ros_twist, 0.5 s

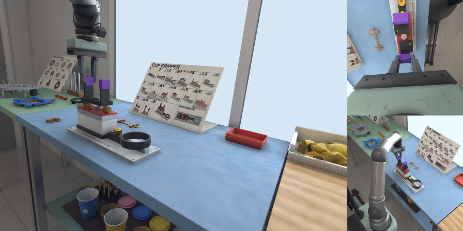R 463 325 187, 0 0 -100, -100 -1 0, 29. Base. Camera 114 -286 246, 79 56 -25, 59 -80 8

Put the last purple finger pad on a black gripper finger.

twist: {linear: {x: 0.000, y: 0.000, z: -0.001}, angular: {x: 0.00, y: 0.00, z: 0.00}}
gripper: {position: 0.044}
cmd_vel: {linear: {x: 0.000, y: 0.000}, angular: {z: 0.000}}
